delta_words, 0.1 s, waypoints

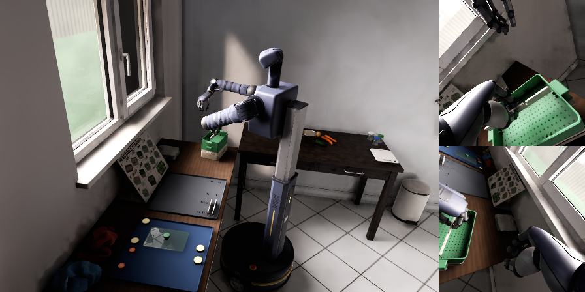R -71 831 2227, 0 100 0, -77 0 -64, 14, tips 15 32 125, 21 61 125, 4 61 126, -12 62 122, -28 63 109. L 18 945 2063, -11 99 -1, 93 10 -36, 0, tips 15 -39 123, 25 -53 125, 6 -53 125, -9 -41 58, -21 -38 54. Base. Camera 1119, 2 45 89, 100 -5 0

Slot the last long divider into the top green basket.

R left 1 near 1 close 1t500500500i500500501m500500500r500500500l500500500 L right 1 down 4 away 3 tipaway 0t502484493i497508497m499509496r500500499l501500500 B500500500
